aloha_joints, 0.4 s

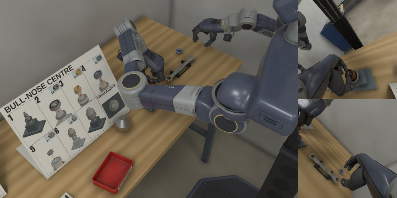R joints 89 53 -90 134 34 -69 27, 428 -239 153, 28 -2 -96, 95 17 27, 33, tips 15 23 125, 24 71 126, 6 70 125, -10 40 66, -21 40 59. L joints 9 80 -82 50 109 -109 -118, 473 47 113, 0 0 -100, 96 27 0, 8, tips 17 -28 106, 18 -58 108, 7 -44 74, -10 -40 65, -21 -39 60. Torso joints 630. Base. Camera -100 815 1077, 41 -53 -75, -79 -61 0
[0.152, 1.401, -1.427, 0.874, 1.909, -1.911, -2.067, 0.08, 0.017, -0.028, 0.106, 0.018, -0.058, 0.108, 0.007, -0.044, 0.074, -0.010, -0.040, 0.065, -0.021, -0.039, 0.060, 1.546, 0.927, -1.576, 2.337, 0.587, -1.205, 0.471, 0.34, 0.015, 0.023, 0.125, 0.024, 0.071, 0.126, 0.006, 0.070, 0.125, -0.010, 0.040, 0.066, -0.021, 0.040, 0.059, 0.630, 0.000, 0.000, 0.000]

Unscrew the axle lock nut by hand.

[0.165, 1.395, -1.418, 0.886, 1.911, -1.893, -2.027, 0.00, 0.020, -0.054, 0.093, 0.023, -0.036, 0.091, 0.007, -0.044, 0.069, -0.010, -0.040, 0.060, -0.021, -0.040, 0.056, 1.545, 0.927, -1.575, 2.337, 0.587, -1.206, 0.472, 0.35, 0.015, 0.023, 0.125, 0.024, 0.071, 0.126, 0.006, 0.070, 0.125, -0.010, 0.040, 0.066, -0.022, 0.040, 0.059, 0.630, 0.000, 0.000, 0.000]
